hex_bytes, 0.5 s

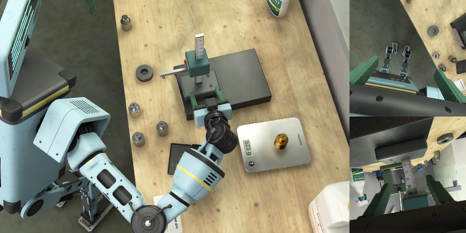R 44 1278 672, -20 39 90, -98 1 -22, 70. L -327 1031 856, 0 100 0, 81 0 -59, 110. Camera 1429, -4 91 42, 100 4 0

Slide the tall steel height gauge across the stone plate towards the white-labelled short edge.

done
